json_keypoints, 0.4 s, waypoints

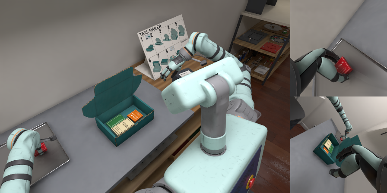R 444 -235 1044, 28 9 -96, 17 98 14, 36, tips 12 15 104, 17 64 105, 4 64 105. L 636 357 885, 1 2 -100, -100 9 -1, 45, tips 13 -10 105, 18 -68 105, 3 -68 105. Base. Camera 23 332 1575, 52 -51 -68, -70 -71 0
{"right": {"points": [410.8, -245.1, 1158.4, 439.6, -262.0, 1039.8, 449.0, -207.4, 1047.5], "thumb": [12.4, 15.1, 104.3], "index": [17.5, 63.8, 104.9], "middle": [3.7, 63.5, 104.9]}, "left": {"points": [634.7, 354.6, 1004.7, 604.0, 359.9, 884.3, 668.7, 354.1, 885.1], "thumb": [12.7, -10.4, 104.5], "index": [17.6, -67.9, 105.3], "middle": [3.3, -68.0, 104.7]}, "base": [0.0, 0.0, 0.000]}

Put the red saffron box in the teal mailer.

{"right": {"points": [410.7, -245.2, 1158.3, 439.6, -262.3, 1039.7, 449.1, -207.5, 1047.4], "thumb": [12.2, 14.9, 104.2], "index": [17.5, 63.9, 104.9], "middle": [3.7, 63.6, 104.9]}, "left": {"points": [521.5, 253.9, 1049.9, 498.6, 260.2, 929.6, 548.2, 251.7, 930.3], "thumb": [11.7, -23.4, 102.5], "index": [17.4, -61.3, 105.3], "middle": [4.3, -61.9, 103.7]}}
